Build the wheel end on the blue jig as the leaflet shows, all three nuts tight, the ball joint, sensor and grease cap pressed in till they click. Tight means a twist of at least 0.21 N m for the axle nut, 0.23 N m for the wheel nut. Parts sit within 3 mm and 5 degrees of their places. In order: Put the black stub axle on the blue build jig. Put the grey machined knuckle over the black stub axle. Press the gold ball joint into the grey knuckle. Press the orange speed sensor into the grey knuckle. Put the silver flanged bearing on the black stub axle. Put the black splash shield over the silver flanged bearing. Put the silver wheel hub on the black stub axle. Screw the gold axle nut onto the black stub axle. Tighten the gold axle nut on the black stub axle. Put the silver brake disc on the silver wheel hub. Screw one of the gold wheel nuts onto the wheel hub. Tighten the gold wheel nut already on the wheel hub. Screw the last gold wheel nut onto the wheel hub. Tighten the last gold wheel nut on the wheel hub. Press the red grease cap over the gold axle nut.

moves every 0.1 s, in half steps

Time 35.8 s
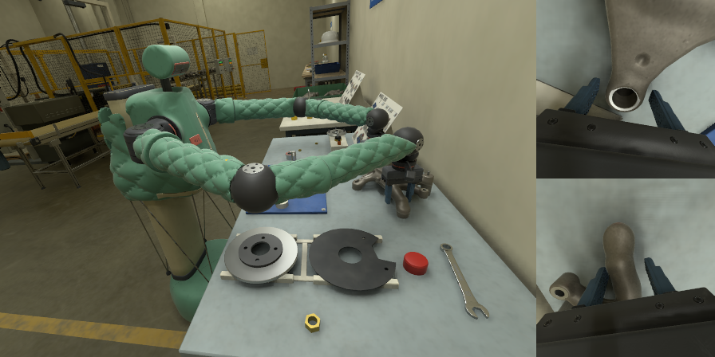C527 R597627431499600500400499501058e481567379 L604628503500600500401500487078e536571611

hold
hold
hold
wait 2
L498496499
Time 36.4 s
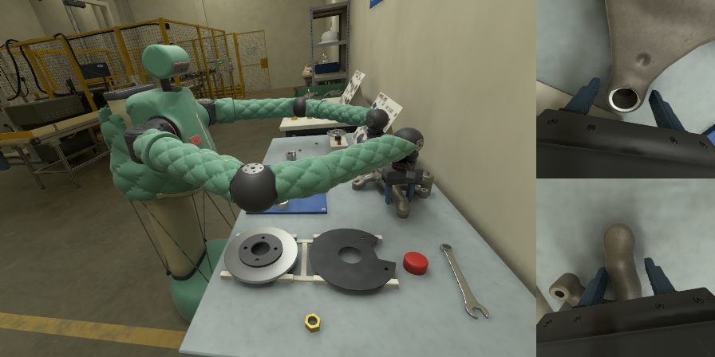C527 R597627431499600500400499501058e481567379 L604628503500600500401500487078e536571611

R496496503
hold
hold
hold
R500498500500500500460 L498498504500500500460
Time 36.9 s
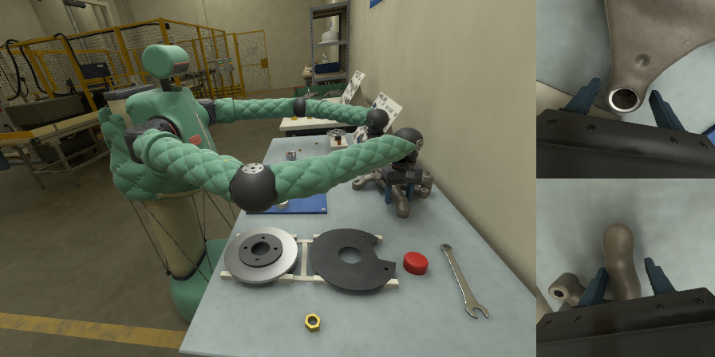C527 R597627431499600500400499501058e481567379 L604628503500600500401500487078e536571610

R501498498500500500460 L498498504500500500460
R501496498500500500460 L498498504500500500460
R498496499500500500460 L499496502500500500460
R498496499500500500490 L497496501500500500490
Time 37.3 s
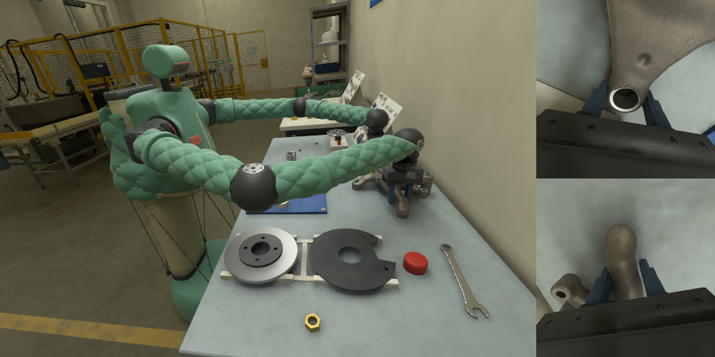C527 R598627431499600501400499501043e481567379 L604628503500600500401500487051e536571611

R498496499500500500490 L497496501500500500490
R498496499500500500490 L497496501500500500490
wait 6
R498490499 L499492502
R498486499 L499488502
R496480498 L499482502
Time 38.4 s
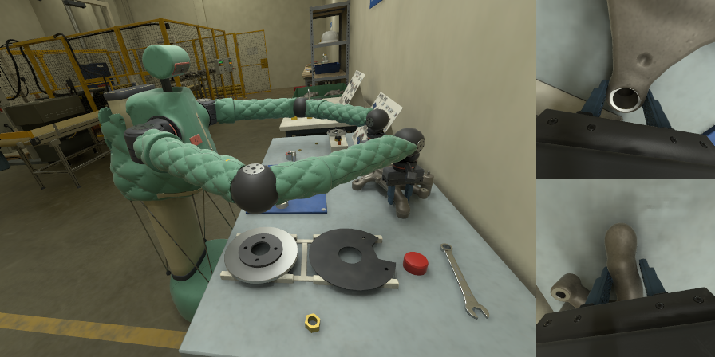C527 R598627431499600501400499501042e481567379 L605628503500600500401500487051e536571611

R496476498498500499500 L499478502
R496472498 L497472501
R496468498 L496468503
R498464499 L498468504
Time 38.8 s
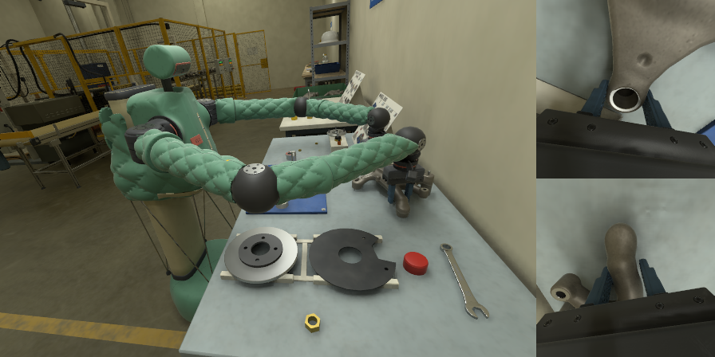C527 R597625430497600501400497501042e481566379 L604626503499600501401499487051e536570610

R500464500 L498468504
R500456500 L500470504
R500458500 L500472504
L500468504
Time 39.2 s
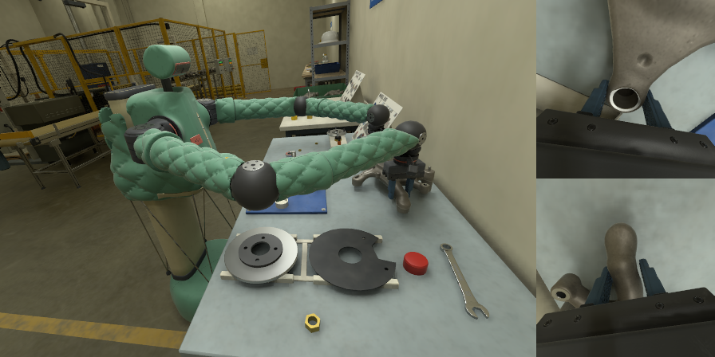C527 R597621431498600501400498501043e481564379 L604623503499600500401499486051e536569611

hold
R501480498
hold
R498476499 L498480504
R493466501 L493468505
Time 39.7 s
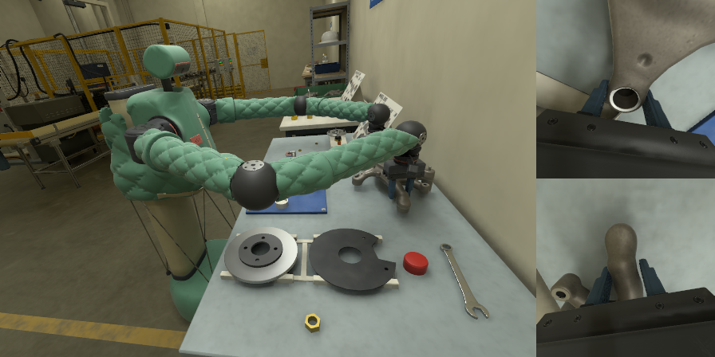C527 R597621431498600501400498501042e481564379 L604622503498600501401499486051e536568611

R488450503 L488454507e501490494
R482436505 L483438507
R480424506 L480428508
R480424506 L479428508e501480498
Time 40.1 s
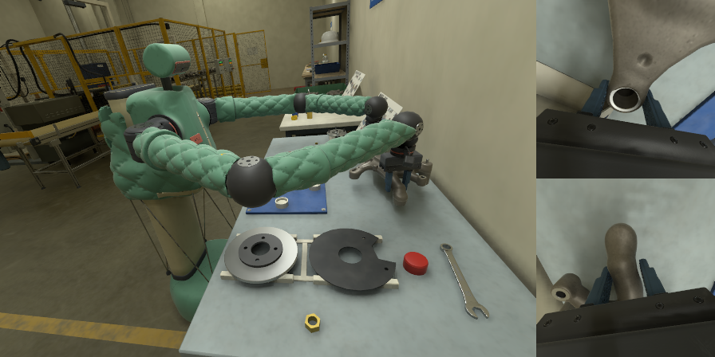C527 R594613432498600501400498501043e479560376 L601614504499600501401499486051e535565613

R479424508499500497500 L479428508497504496500
R474428508 L476430508
R470430508 L473434509e501480503
R462434510499500497500 L467438513
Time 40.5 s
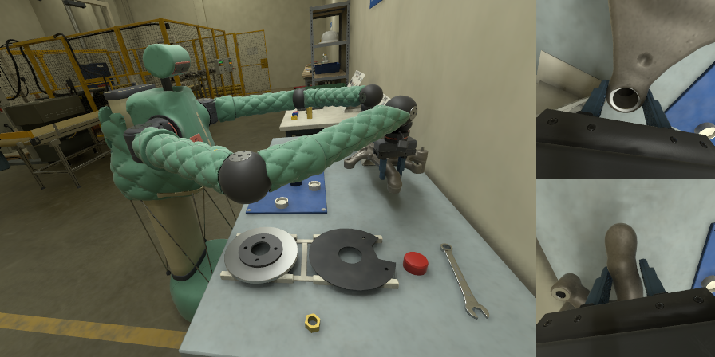C527 R588602433498600501400498502042e476556373 L596602505499600500401499487051e535559617

R456440512 L461446517
R453440515497500496500e493480492 L456448519
R450446516 L453454520499504497500
R449450513 L450456520
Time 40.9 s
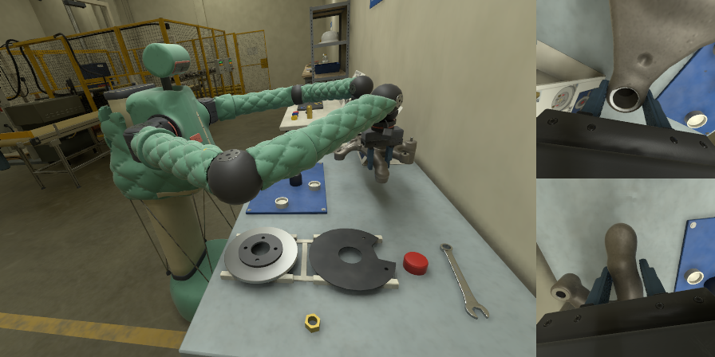C527 R579593436499600501400499503043e471552368 L587594508500600500401500487051e533554623

R449454513498500499500 L450460520
R452448512 L453454520
R451448514 L453452520499506497500
R451448514497502496500e490486493 L453454520
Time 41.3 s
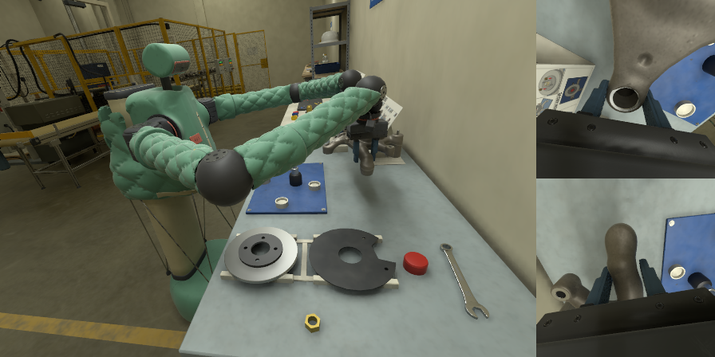C527 R568587439498600501400498503043e467551365 L577587512499600500401499488051e531553629

R450448512 L454456518
R452448512 L454460518499506497500e494494517
R449452513 L450462520
R447462514499500497500 L448470521
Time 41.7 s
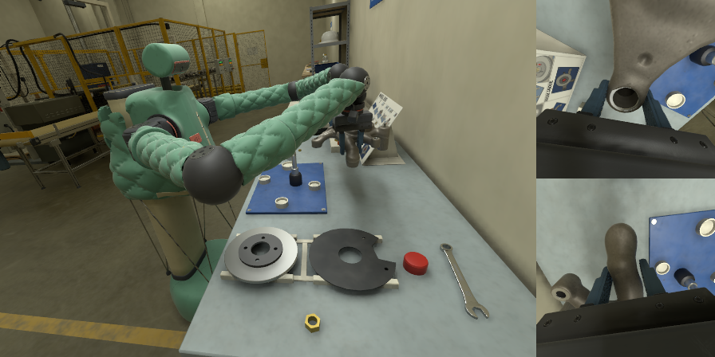C527 R557580443499600500400499504043e463547361 L566581515500600499401500488051e529551634

R444470515 L448478521501506498500
R442474514 L448482521e491500518
R441478516497500496500e486502491 L446486521501506498500
R439482515 L442486523
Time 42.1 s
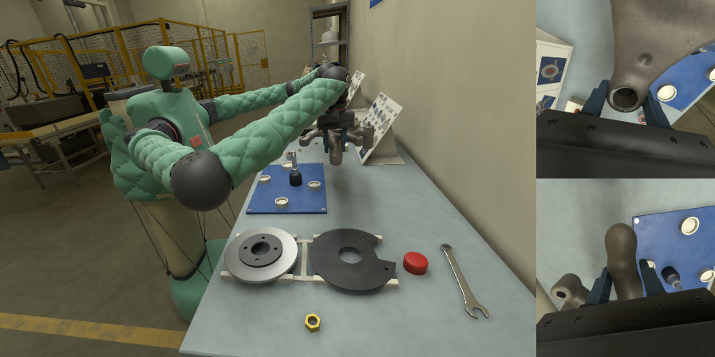C527 R545579446499600501400499506043e458548358 L555580518500600499401500489051e527551639

R439476515497500496500 L440482524
R441482516e487498489 L440488524501506498500
R443482517 L442488523
R443482517 L443488522
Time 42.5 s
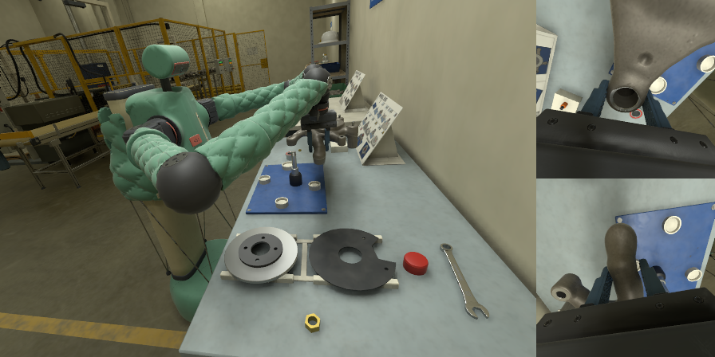C527 R533578450499600501400499506043e453547354 L543579522500600499401500489051e524550645

R440484518 L441492521501508498500
R440482518e488498492 L443490522
R439482517499500497500 L441488521e492500516
R439480517 L441488521
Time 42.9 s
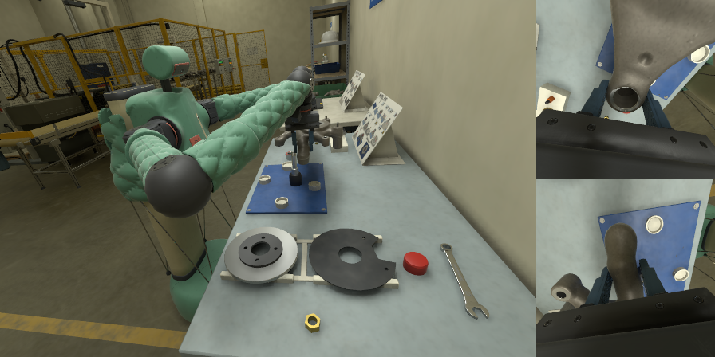C527 R520579454499600501400499507043e449547352 L531580526500600499400500490051e522551650

R439480517497500496500 L443486522
R440482518e492496494 L443488522
R441484516 L444488520501506498500
R447488514496500498500 L447494517
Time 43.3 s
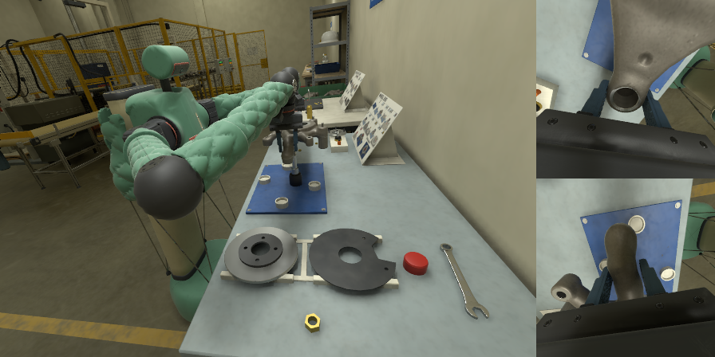C527 R507579458499600501400499508043e446546350 L518580530500600499400500491051e520550653

R452496512e496498498 L455500516501506498500
R464512510 L466514510
R480524506 L480528506e499514502
R490536502 L491540505501506498500
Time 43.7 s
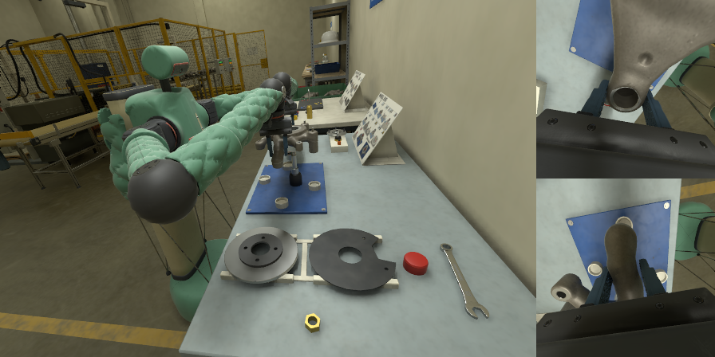C527 R499584460499600500400499509043e444548349 L511585532500600499400500492051e519552656

R497540501 L498546504
R500544500 L498550504
R498544499e502522501 L497550505
R497542501 L496550505
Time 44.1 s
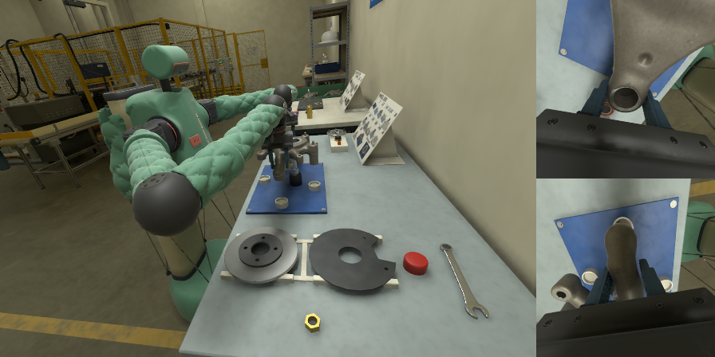C527 R499597460499600500400499509043e444554348 L511598532500600498400499492051e518559657

R497542501 L496548505
R498542499 L498546504
R496540498 L498548504e499528497
R496528498 L498534504
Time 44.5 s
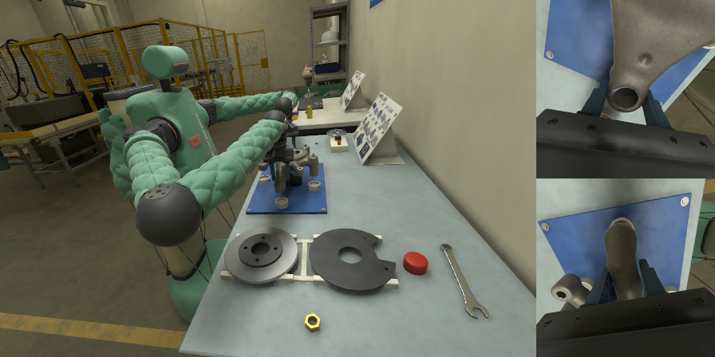C527 R499609460499600500400499509043e443560348 L511611532500600498400499492051e517566658

R498514499 L496518505
R499498497 L496500503
L496492503
hold
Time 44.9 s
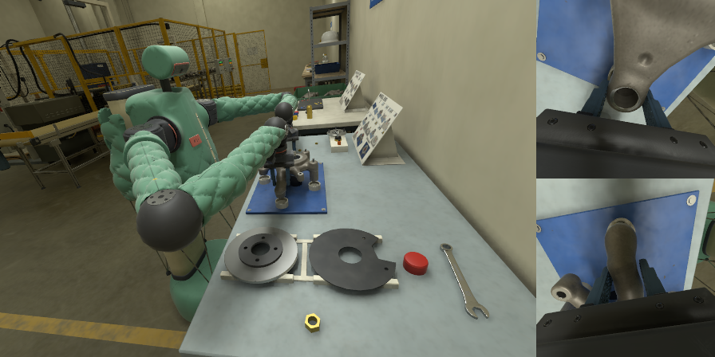C527 R499613460499600501400499509043e443562348 L511615532500600499400499492051e517568658

hold
R500486500 L498490504
R500490500 L500492504
R500492500499498497500 L500494504
R501490498 L498494504502504496500
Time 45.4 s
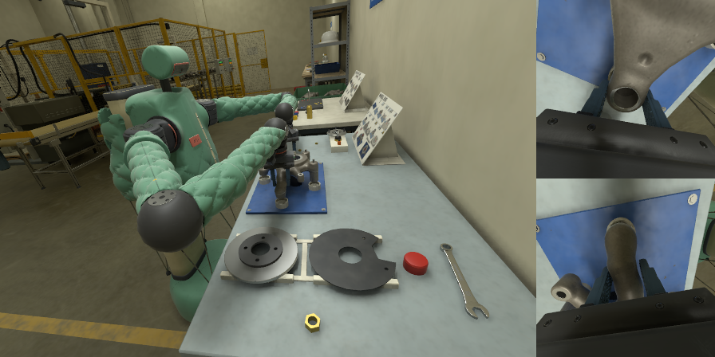C527 R499614461499600501400499509043e443563348 L511615532500600499400499492051e517569658

R501490498 L497494505
R498490499 L497494505
R498492499 L497494505
R498492499497498496500 L498494504
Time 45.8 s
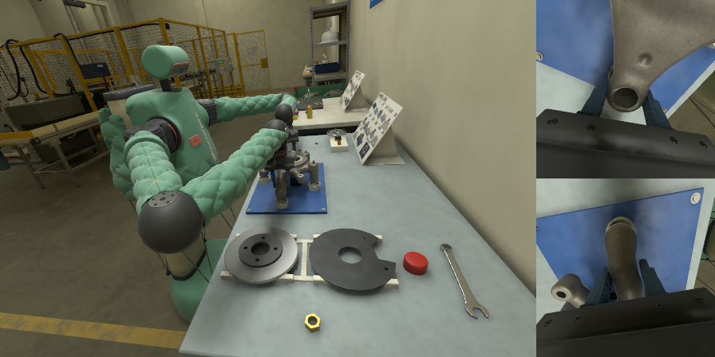C527 R499616461499600501400499509043e443564348 L511617533500600499400500492051e517569658

R499490497 L499494502
R499490497 L499494502
R501490498 L498494504
R500490500 L498494504
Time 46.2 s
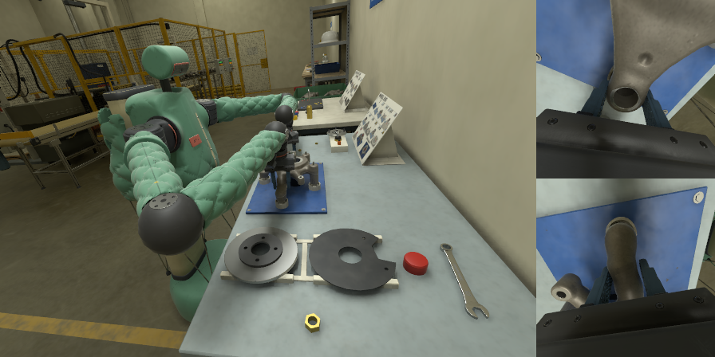C527 R499617461499600501400499509043e443565348 L511618533500600499400500492051e517570658

R498490499 L498494504
R498490499 L499494502
R499490497 L499496502
R499490497 L499496502
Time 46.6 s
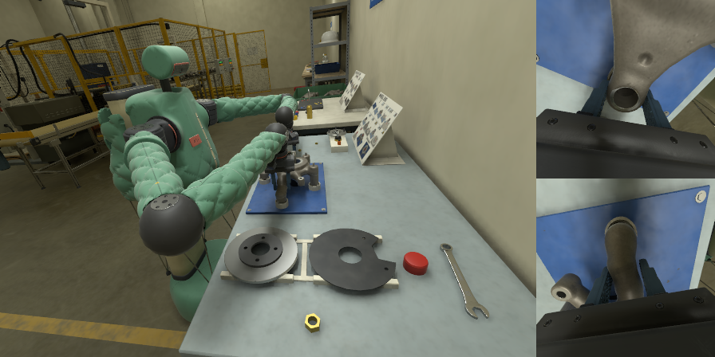C527 R499619461499600501400499509043e443565348 L511620533500600499400500492051e516571658

R499490497 L499494502
R498490499 L499494502
R498492499 L499496502
R498492499 L496496503502504496500
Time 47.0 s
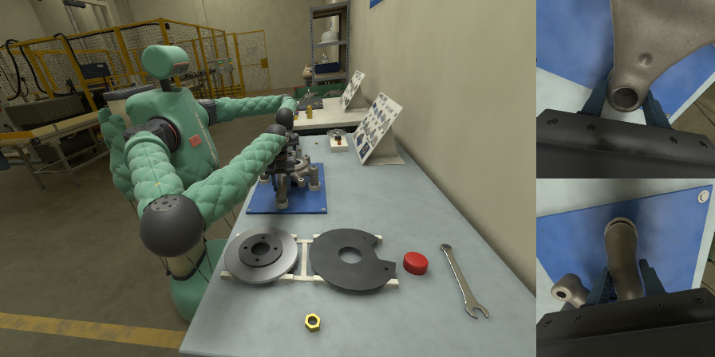C527 R499620461500600501400500509043e443566348 L511621533500600499400500492051e516572658

R498492499 L496494503
R498492499 L498494504
R498492499e505500503 L498496504
R498496499 L499498502
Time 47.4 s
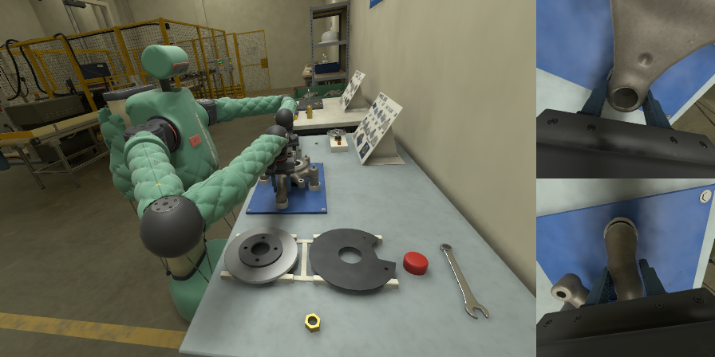C527 R499621461500600501400500509043e443566348 L511622533500600499400500492051e516572658

L499500502
R500488500500500500500 L499490502500502500500
L499488502501502498500
hold
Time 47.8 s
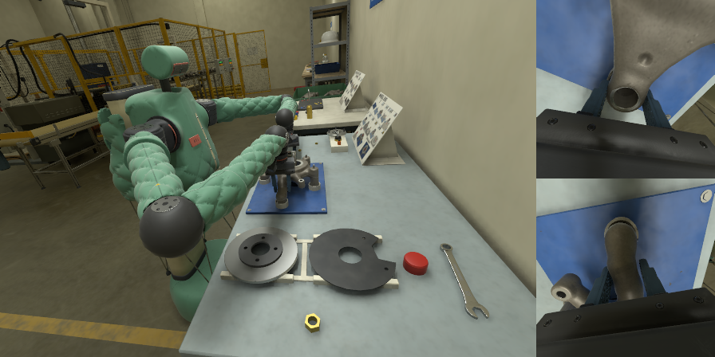C527 R499621461500600501400500508043e443567348 L511622533500600499400500492051e516572658

R497488501498500499500
hold
hold
R496488498499498497500 L496490503502504496500
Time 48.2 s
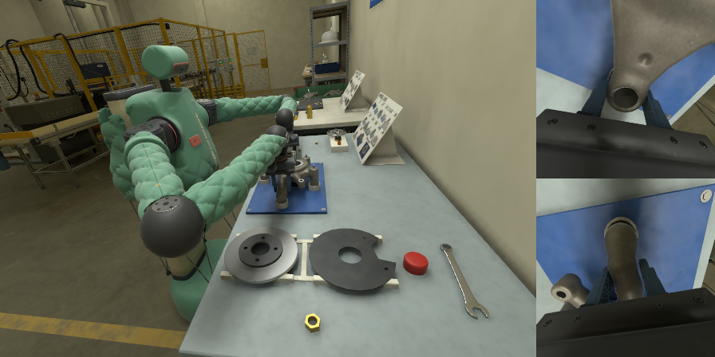C527 R499621461500600501400500509043e443567348 L511622533500600500400500492051e516572658

hold
L496490503
R498490499 L496492503
L496492503
R496492498
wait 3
R497486501500500500500 L497488501500500500500
hold
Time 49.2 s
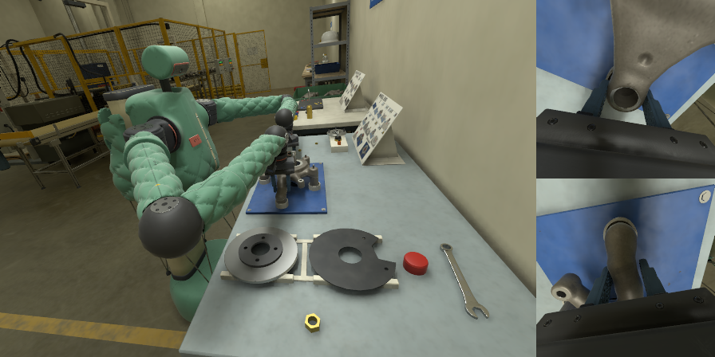C527 R499621461500600501400499508043e442567348 L511622533500600500400500492051e516572658

hold
hold
R497498501498500499517 L497498501500500500523
hold
hold
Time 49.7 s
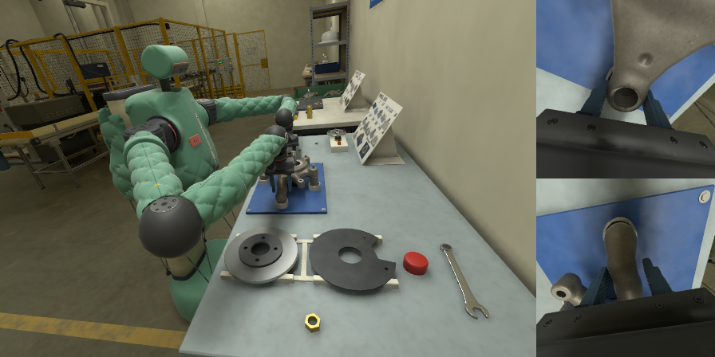C527 R499621461500600501400500508060e443567348 L511622533500600500400500491063e516572658

R500498500500500500500
hold
hold
hold
hold
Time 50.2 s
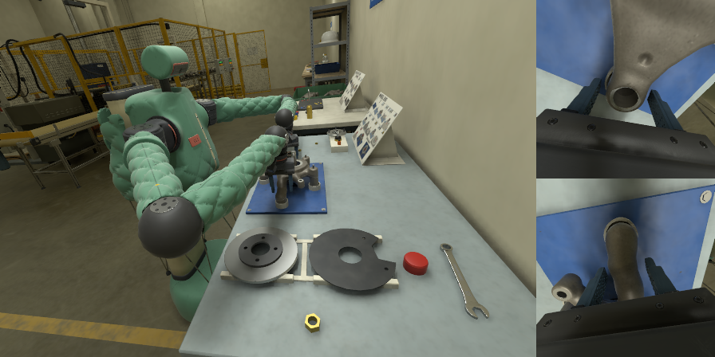C527 R499621461500600501400500508060e443567348 L511622533500600500400500492074e517572658

R496476500498498499500 L497476501499504497500
R496454500 L496454500500506496500
R496432503 L495434502
R498418504 L496422505500500500500
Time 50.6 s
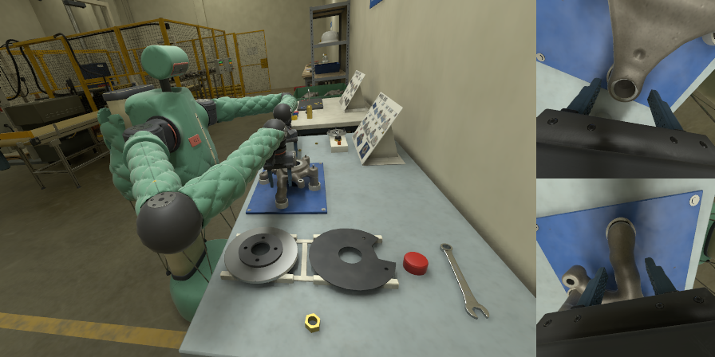C527 R499613461500600500400500507060e443563348 L510614533502600500400502494074e517568657

R500412500e508460502 L506422512
R503420493 L520434518500498500500
R512440479 L537458529500496500500
R523458462500498500500 L554476539500494500500
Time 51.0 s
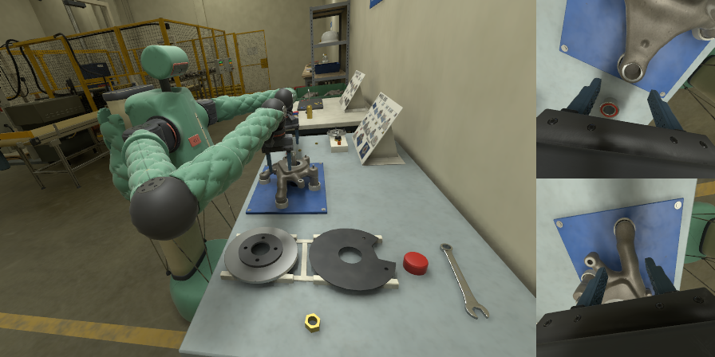C527 R500597459500600500400500507060e442555347 L515600537502600500400502493074e515562661

R533478445500496500500 L563488548500494500500e470494543
R541492433498494499500e468502483 L564492551500494500500
R544498426498494499500 L565492554500494500500
R547496425498494499500 L569492555501492498500
